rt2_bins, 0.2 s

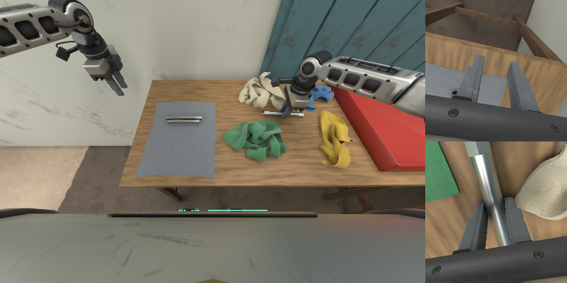R 503 -295 816, 1 0 -100, 100 -7 1, 23. L 530 332 917, 0 0 -100, 100 1 0, 30. Base. Head 0 60. Camera 107 0 1267, 50 0 -87, 0 -100 0

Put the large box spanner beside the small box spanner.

0 124 131 141 128 128 128 223 128 128 128 128 128 128 185 128 128 128 128 128
